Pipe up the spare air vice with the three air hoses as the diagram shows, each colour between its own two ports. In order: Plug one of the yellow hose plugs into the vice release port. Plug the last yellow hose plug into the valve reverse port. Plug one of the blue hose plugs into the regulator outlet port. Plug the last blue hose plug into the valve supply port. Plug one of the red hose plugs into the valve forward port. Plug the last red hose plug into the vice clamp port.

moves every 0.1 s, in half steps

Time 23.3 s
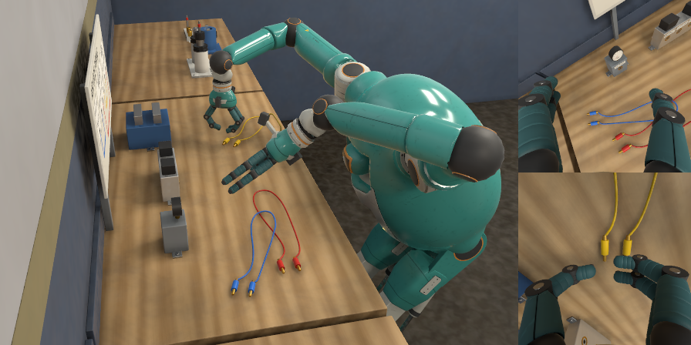C531 R471702653500600500595500468022t500480629i512519630m488519630e529634700 L491654505426567508533526591126t500575645i512426647m488426647e590612451

R500500500500500500500
hold
R502502502
R505512510496504496500
R508524517491506493500
R508532521489508491500
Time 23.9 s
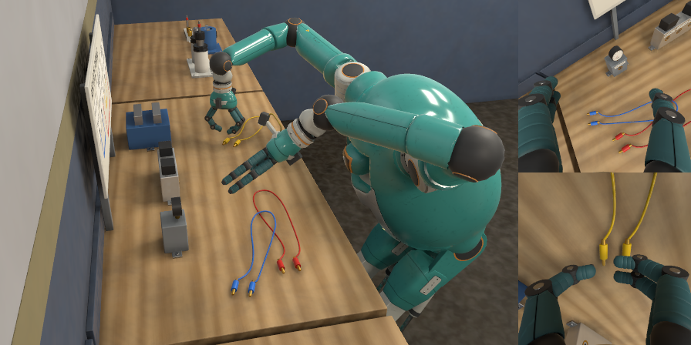C531 R472704655503600497594496466022t500480629i512519630m488519630e530634701 L491654505426567508533526591126t500575645i512426647m488426647e590612451

R510536519489508491500
R507534511
R503532506496502496500
R500526502
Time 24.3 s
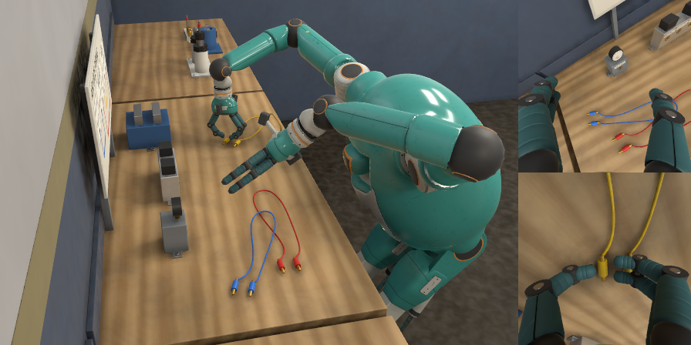C531 R473712658507599491592490463022t500480629i512519630m488519630e531636702 L491654505426567508533526591126t500575645i512426647m488426647e590612451

R500518502500500500500
R500510502
hold
R500502500
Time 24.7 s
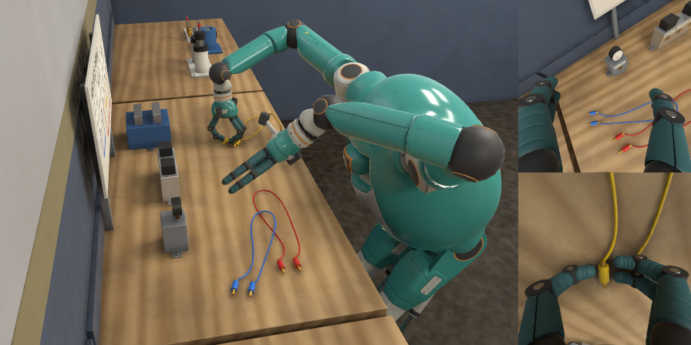C531 R473714658507599491592490463022t500480629i512519630m488519630e530636702 L491654505426566508533526591126t500575645i512426647m488426647e590612451

hold
Rm500501501
R500496500497500494500
R498494500497498488500
R498498500497498490500
